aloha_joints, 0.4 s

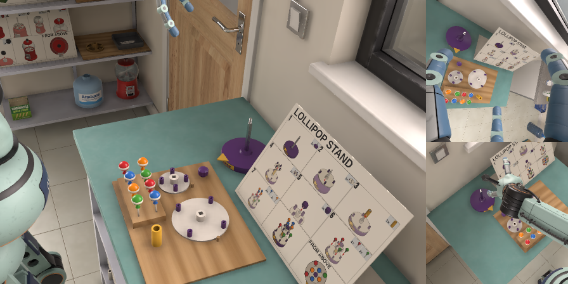R joints -11 -7 109 -40 48 126, 487 -27 498, 56 -37 -74, -18 -93 33, 142, tips 0 -79 147, 69 39 147, -69 39 147. Torso joints 320. Base. Camera 114 -968 911, 34 71 -61, 92 -38 6
[-0.195, -0.123, 1.909, -0.702, 0.842, 2.197, 1.00, 0.000, -0.079, 0.147, 0.069, 0.039, 0.147, -0.069, 0.039, 0.147, 0.320, 0.000, 0.000, 0.000]

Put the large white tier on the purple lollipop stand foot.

[-0.088, 0.007, 1.889, -0.577, 0.802, 1.977, 0.76, 0.000, -0.064, 0.147, 0.052, 0.030, 0.147, -0.052, 0.030, 0.147, 0.320, 0.000, 0.000, 0.000]
